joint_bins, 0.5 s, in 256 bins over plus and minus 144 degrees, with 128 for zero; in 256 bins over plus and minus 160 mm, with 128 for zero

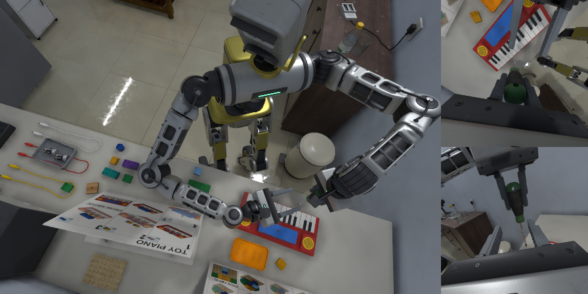R joints 47 42 -62 100 142 -41 97, 426 10 215, -1 100 -5, 100 1 0, 54. L joints 106 27 -96 96 -76 90 -22, 439 78 247, 0 0 -100, -100 0 0, 32. Torso joints 405. Base. Camera 477 -294 937, -37 16 -92, 27 96 6

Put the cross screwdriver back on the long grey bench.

129 126 128 126 128 127 128 126 128 128 128 128 128 128 128 52 128 128 128 128
